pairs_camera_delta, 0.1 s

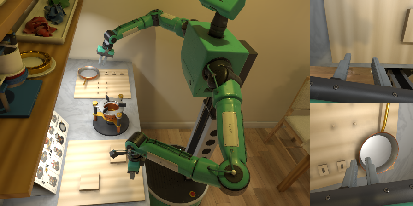R -380 -284 1603, -42 74 53, -87 -16 -47, 17. L -101 315 1025, -14 75 64, 1 -65 76, 42. Base. Camera 1015, 14 -75 -65

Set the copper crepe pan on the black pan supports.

R: position x=-6 y=-11 z=+18 rotation rx=+0.7 ry=-7.9 rz=-4.7 | L: position x=+0 y=+0 z=+0 | base forward=+0 left=+0 turn_left=+0.0
